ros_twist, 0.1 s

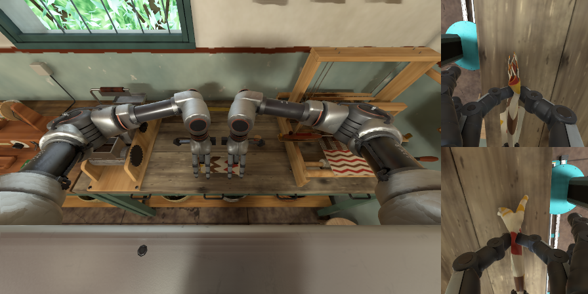R 428 -60 1018, -2 0 -100, -100 2 2, 0, tips 0 -11 143, 23 78 145, 0 7 144, -23 84 143. L 428 70 1019, -2 0 -100, 100 -2 -2, 0, tips 0 11 143, 23 -78 145, 0 -6 144, -23 -84 143. Base. Head 0 56. Camera 119 0 1557, 56 0 -83, 0 -100 0

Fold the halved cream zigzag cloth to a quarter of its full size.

right_twist: {linear: {x: 0.113, y: 0.003, z: -0.071}, angular: {x: -0.01, y: 0.35, z: 0.00}}
right_gripper: {position: 0.000}
right_thumb: {thumb_x: 0.000, thumb_y: 0.000, thumb_z: 0.000}
right_index: {index_x: 0.000, index_y: 0.000, index_z: 0.000}
right_middle: {middle_x: 0.000, middle_y: 0.000, middle_z: 0.000}
right_ring: {ring_x: 0.000, ring_y: 0.000, ring_z: 0.000}
left_twist: {linear: {x: 0.112, y: 0.001, z: -0.061}, angular: {x: 0.01, y: 0.43, z: 0.00}}
left_gripper: {position: 0.000}
left_thumb: {thumb_x: 0.000, thumb_y: 0.000, thumb_z: 0.000}
left_index: {index_x: 0.000, index_y: 0.000, index_z: 0.000}
left_middle: {middle_x: 0.000, middle_y: 0.000, middle_z: 0.000}
left_ring: {ring_x: 0.000, ring_y: 0.000, ring_z: 0.000}
cmd_vel: {linear: {x: 0.000, y: 0.000}, angular: {z: 0.00}}
head: {pan: 0.00, tilt: 0.00}
